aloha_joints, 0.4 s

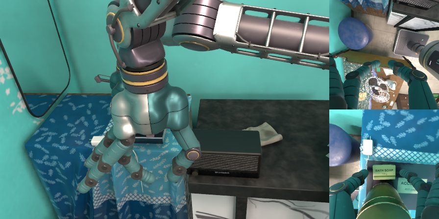R joints -4 76 -74 64 72 56 25, 872 -549 1036, 25 -2 -97, 10 -99 4, 111, tips 0 -71 232, 37 164 206, 0 68 234, -37 159 211. L joints -25 31 1 107 -23 53 52, 586 -25 1271, -1 0 -100, -98 -18 1, 25, tips 0 28 232, 37 -164 207, 0 -26 234, -37 -164 207. Torso joints 306. Camera 444 443 1770, 20 -81 -56, -98 -17 -10
[-0.438, 0.544, 0.015, 1.865, -0.402, 0.931, 0.907, 0.13, 0.000, 0.028, 0.232, 0.037, -0.164, 0.207, 0.000, -0.026, 0.234, -0.037, -0.164, 0.207, -0.078, 1.334, -1.285, 1.119, 1.256, 0.977, 0.431, 0.55, 0.000, -0.071, 0.232, 0.037, 0.164, 0.206, 0.000, 0.068, 0.234, -0.037, 0.159, 0.211, 0.306]

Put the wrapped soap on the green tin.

[-0.437, 0.545, 0.016, 1.864, -0.401, 0.932, 0.907, 0.13, 0.000, 0.028, 0.232, 0.037, -0.164, 0.207, 0.000, -0.026, 0.234, -0.037, -0.165, 0.207, -0.075, 1.341, -1.274, 1.125, 1.264, 0.957, 0.422, 0.55, 0.000, -0.071, 0.232, 0.037, 0.164, 0.206, 0.000, 0.069, 0.234, -0.037, 0.165, 0.205, 0.306]
